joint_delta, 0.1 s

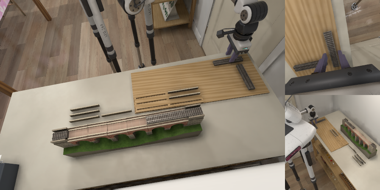R joints -83 95 90 102 85 89 97, 670 272 47, 0 0 -100, -90 44 0, 35. Torso joints 580. Base. Camera 932 -302 670, -46 16 -87, 52 85 -12

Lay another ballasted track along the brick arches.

R500498502500502498497500 B500500500
